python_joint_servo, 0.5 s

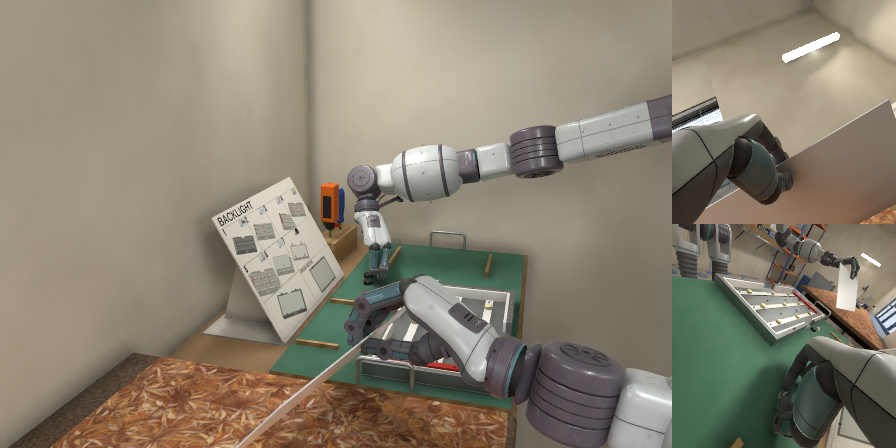R joints 77 24 -68 31 104 -91 -110, 805 -267 19, 0 0 -100, -38 92 0, 6, tips 24 39 133, 26 78 136, 9 54 92. L joints -9 50 22 109 134 -13 -79, 623 520 251, 84 -22 -50, -48 12 -87, 0, tips 22 -46 152, 30 -62 153, 5 -63 152. Torso joints 553. Base. Camera 444 1195 599, 30 -91 -28, -95 -31 -1
right.servo_j([1.352, 0.417, -1.188, 0.546, 1.819, -1.582, -1.925])
right.gripper.move(0.006)
right.move_thumb(0.024, 0.039, 0.133)
right.move_index(0.026, 0.078, 0.136)
right.move_middle(0.009, 0.054, 0.092)
left.servo_j([-0.165, 0.864, 0.388, 1.911, 2.345, -0.232, -1.381])
left.gripper.move(0.000)
left.move_thumb(0.022, -0.046, 0.152)
left.move_index(0.030, -0.062, 0.153)
left.move_middle(0.005, -0.063, 0.152)
torso.move(0.553)
base.move(0.000, 0.000, 0.000)

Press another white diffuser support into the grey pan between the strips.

right.servo_j([1.347, 0.412, -1.176, 0.537, 1.808, -1.583, -1.931])
left.servo_j([-0.164, 0.859, 0.389, 1.910, 2.344, -0.236, -1.384])
left.move_thumb(0.027, -0.071, 0.142)
left.move_index(0.029, -0.041, 0.142)
left.move_middle(0.006, -0.054, 0.147)
